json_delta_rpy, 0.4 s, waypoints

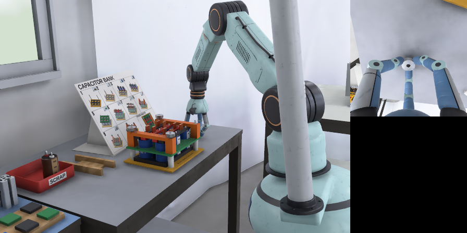R 423 -361 26, 0 1 -100, 96 -29 0, 23, tips 0 -20 145, 17 9 146, -16 10 146. Base. Camera -218 948 493, 48 -84 -26, -87 -49 -2

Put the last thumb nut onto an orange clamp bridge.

{"arm": {"position": {"x": -14.0, "y": 32.5, "z": 48.4}, "rotation": {"roll": -0.4, "pitch": 0.2, "yaw": 34.3}, "grip": 0.06, "thumb": {"thumb_x": 0.0, "thumb_y": 18.7, "thumb_z": -9.5}, "index": {"index_x": -24.8, "index_y": -13.0, "index_z": -15.0}, "middle": {"middle_x": 23.9, "middle_y": -14.1, "middle_z": -15.0}}, "base": {"forward": -0.1, "left": 0.0, "turn_left": 0.0}}
